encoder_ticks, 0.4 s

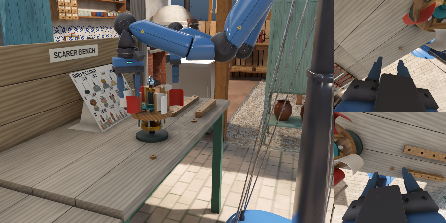R joints -10 13 99 0 -112 -1, 500 -143 219, 1 0 -100, 19 -98 0, 64. L joints 11 26 84 0 -110 -68, 576 312 245, 0 0 -100, -84 -54 0, 44. Torso joints 838. Base. Camera 241 1270 464, 20 -94 -27, -98 -20 -2
1937,2193,3179,2048,777,2038,64,2174,2346,3003,2051,796,1271,44,838,0,0,2048

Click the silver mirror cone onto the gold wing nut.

1956,2183,3177,2046,781,2007,64,2174,2346,3003,2051,796,1271,44,838,0,0,2048
